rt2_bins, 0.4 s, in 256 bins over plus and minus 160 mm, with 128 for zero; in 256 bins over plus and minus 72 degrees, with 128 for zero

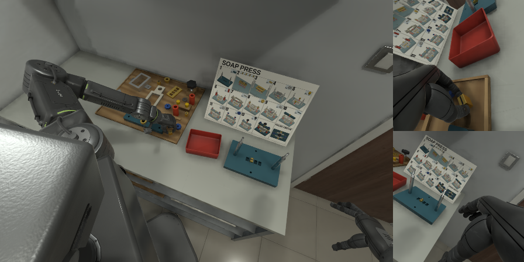R 542 -188 251, -10 26 -96, 72 68 12, 81, tips 13 -10 103, 18 89 104, 3 90 105, -11 90 102, -24 88 86. L 325 404 29, 0 0 -100, -97 23 0, 6, tips 12 -26 104, 13 -51 105, 6 -37 53, -8 -34 48, -18 -35 43. Base. Camera 187 -57 753, 29 47 -83, 88 -47 4

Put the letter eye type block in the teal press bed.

0 128 128 128 128 128 128 0 128 128 128 128 128 128 128 128 128 128 128 128 128 128 128 143 112 145 130 130 137 255 128 128 128 128 128 128 128 128 128 128 128 128 128 128 128 128 128 128
